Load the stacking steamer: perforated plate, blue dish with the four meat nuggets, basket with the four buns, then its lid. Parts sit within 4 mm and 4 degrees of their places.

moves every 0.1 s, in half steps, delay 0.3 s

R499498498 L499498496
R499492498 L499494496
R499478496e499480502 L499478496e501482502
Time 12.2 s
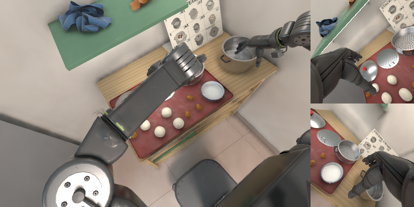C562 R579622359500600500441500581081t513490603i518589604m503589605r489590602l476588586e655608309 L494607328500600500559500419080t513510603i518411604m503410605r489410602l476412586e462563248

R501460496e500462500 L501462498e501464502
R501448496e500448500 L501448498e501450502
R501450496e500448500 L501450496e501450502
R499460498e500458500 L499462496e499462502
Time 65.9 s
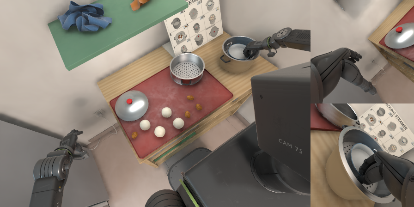C562 R615680413496600507421493561000t512523606i517533593m504533592r490542599l476548592e642600335 L403645282496600508541509409080t513510603i518411604m503410605r489410602l476412586e432600185

Rt501510497i500504504m500505507
Rt501480498i501504505m500507508
Rt503481498i501505505m500510508
Rt505481498i501504504m499509507
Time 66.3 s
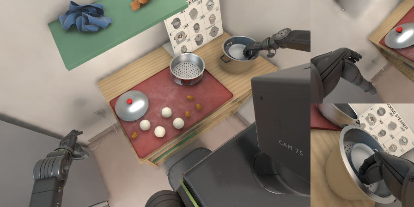C562 R615680413497600507421493562000t512522606i517533593m504533592r490542599l476548592e642600335 L403645282496600508541509409080t513510603i518411604m503410605r489410602l476412586e432600185

R500500498t504491498i501504504m500501502
Rt501495498i500502502m500497499
Rt496496499i500499500m500495497
Rt496495499
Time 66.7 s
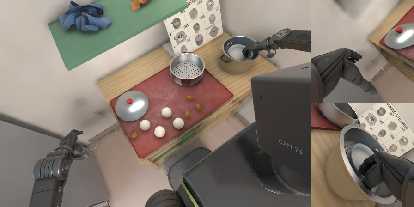C562 R615681413496600507421493561023t516506604i518539600m504543603r490542599l476548592e642600335 L403645282496600508541509409080t513510603i518411604m503410605r489410602l476412586e432600185

Rt503494500
Rt503496500m500499499
Rt502497500
Rt503498500
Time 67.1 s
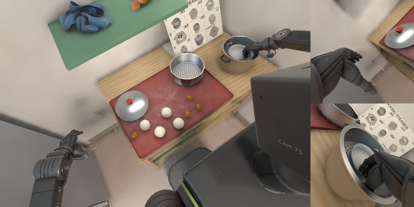C562 R615681413497600507421493561024t514502603i518538600m504539600r490542599l476548592e642600335 L403645282496600508541509409080t513510603i518411604m503410605r489410602l476412586e432600185

R501498496
R501496496
R501478496t505498500
R501456496
R501428496t505498499
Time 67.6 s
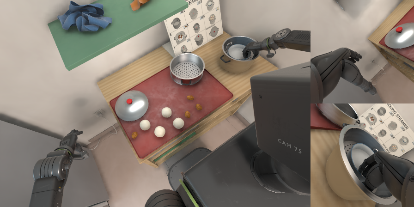C562 R615681413497600506421493561026t518500604i518538600m504538599r490542599l476548592e642600335 L403645282496600508541509409080t513510603i518411604m503410605r489410602l476412586e432600185

R497408493t506498499
R487398485500496500500t503497499
R469400473498490500500t497498500
R441426450496484499500t490499500e525494462 Le502500502
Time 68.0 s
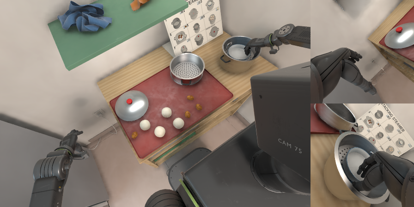C562 R615670413497600507421493561026t524499604i518538600m504538599r490542599l476548592e645597331 L403645282496600508541509409080t513510603i518411604m503410605r489410602l476412586e432600185

R415458428497478497500t485500500i499500500
R396492412497472497500t487501500m500501500
R388514404497470497500
R384526401495468497500
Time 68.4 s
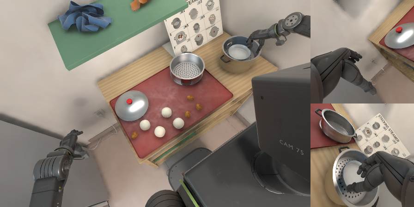C562 R606656406497600505417495555028t517498604i518538600m504538599r490542599l476548592e650595324 L403645282496600508541509409080t513510603i518411604m503410605r489410602l476412586e432600185

R382530401495468497500
R383530399495468497500
R383530399497468497500
R383530397497468497500
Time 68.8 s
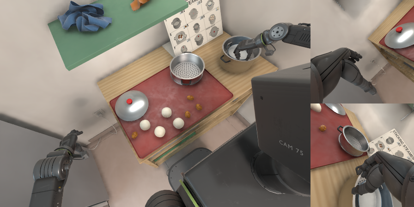C562 R587660389500600503408499539027t509499604i517538600m504539599r490542599l476548592e651595323 L403645282496600508541509409080t513510603i518411604m503410605r489410602l476412586e432600185

R385530399497468497500
R385532399497468497500
R385530399497468497500
R385530399497468497500e431522575
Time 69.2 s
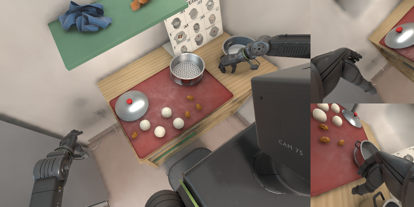C562 R567665371502600502402502521027t508499604i517538600m504539599r490542599l476548592e647596329 L403645282496600508541509409080t513510603i518411604m503410605r489410602l476412586e432600185

R385530399497470495500e417522580
R386530402499470496500e403524581
R390528402499470496500e389530576
R401526411499472496500
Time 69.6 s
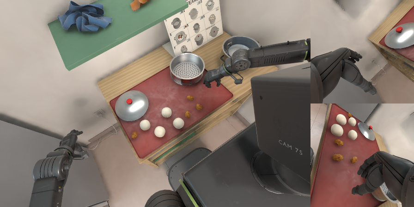C562 R546671354505600501400505502027t508499604i517538600m504539599r490542599l476548592e635600342 L403645282496600508541509409080t513510603i518411604m503410605r489410602l476412586e432600185

R413522422498476498500
R432518438500482498500
R449512452500486500500
R470508469
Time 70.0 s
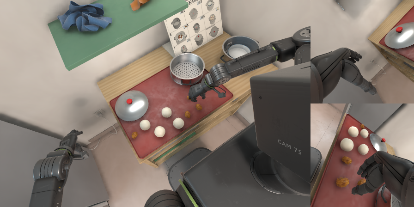C562 R528676338508600501402508485027t508499604i517538600m504539599r490542599l476548592e616605354 L403646282496600508541509409080t513510603i518411604m503410605r489410602l476412586e432600185

hold
hold
hold
Rt504504501i499514505m501495489r501491490l505491494
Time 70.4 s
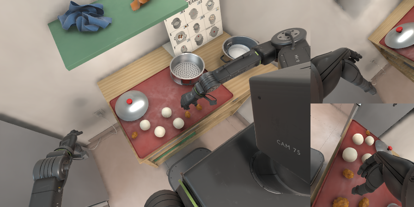C562 R520678331509600502403509479027t508499604i517538600m504539599r490542599l476548592e607609357 L403646282497600508541509409080t513510603i518411604m503410605r489410602l476412586e432600185

Rt504510501i495526505m501496467r502487466l508482474
R502502498t504513501m501499466r501493458l505487459
R501516494500498500500t501509500i496514501r500501468l501495466
R502534490t501508500m500502494r499504490l499502485
R501550488i500501500m500500499r500500499l500500498
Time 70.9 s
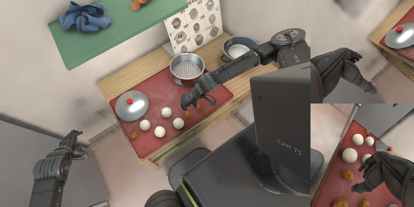C562 R520678332508600502403509479028t512507605i514560605m505534570r492529568l483530568e607609357 L403645282497600508541509409080t513510603i518411604m503410605r489410602l476412586e432600185

R502558490t500503500m500500499r500501499l500500499
R501556494r500500499
R503546497r500501498
R502528498
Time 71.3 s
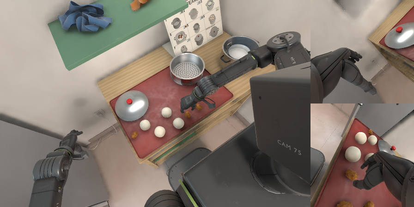C562 R520686330509600502403509478023t513514605i513564605m505536564r492533557l482532552e605613356 L403645282497600508541509409080t513510603i518411604m503410605r489410602l476412586e432600185

hold
hold
hold
Rt500503500i500497500
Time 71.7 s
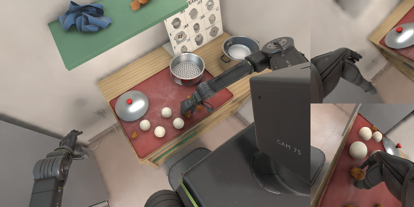C562 R520692330509600502403509478024t513514605i513564605m505537563r492534555l482533551e604617355 L403645282497600508541509409080t513510603i518411604m503410605r489410602l476412586e432600185

Rt500505500i500495500
Rt500505500i500495500
Rt500505500i500495500
Rt500505500i500495500
Ri500495500
Rt500503499i500497499l500500499
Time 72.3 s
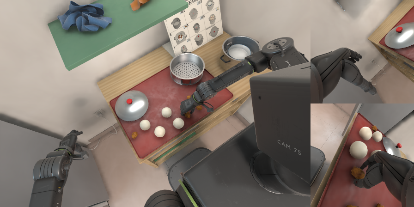C562 R520692330508600502403509478017t513518605i513560605m505536562r492534555l482533550e605617355 L403646282497600508541509409080t513510603i518411604m503410605r489410602l476412586e432600185

Rt500504499i500495499m500500498r500500498l500500498
Rt500506499i500493499m500500497l501500498
Rr500500497l501500498
Ri501494499m500500497l501501498
hold
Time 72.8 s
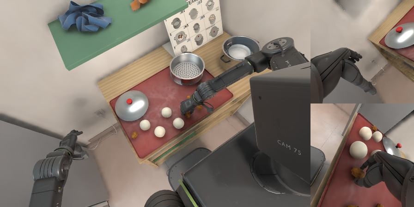C562 R520692330508600502403509478015t513520605i512558605m505537562r492534554l482533549e605617355 L403646282497600508541509409080t513510603i518411604m503410605r489410602l476412586e432600185

hold
R502478498m500500499r500501499l500500499
R502456498
R502440498e507464508
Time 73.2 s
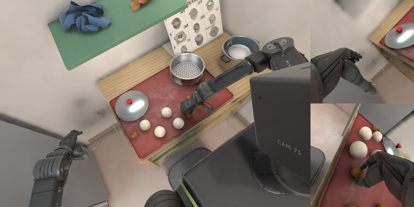C562 R520692330508600502403509478014t512520605i513557606m505537558r492534552l483533547e605617355 L403646282497600508541509409080t513510603i518411604m503410605r489410602l476412586e432600185

R502440498
R500458498
hold
hold
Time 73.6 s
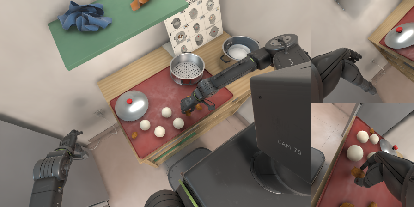C562 R520683330508600502403509478014t512520605i513557606m505537558r492534551l482533546e606612356 L403645282497600508541509409080t513510603i518411604m503410605r489410602l476412586e432600185

hold
R517494514500506500500
R532488530500512500500
R553482550500522500500
R568478564500528500500
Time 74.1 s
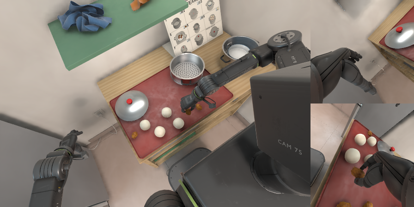C562 R520681330508600502403509478014t512520605i513557606m505537558r492534551l482533546e607610356 L403646282497600508541509409080t513510603i518411604m503410605r489410602l476412586e432600185

R585472580500534500500
R597468593500540500500
R603466600500542500500
R607466603500544500500
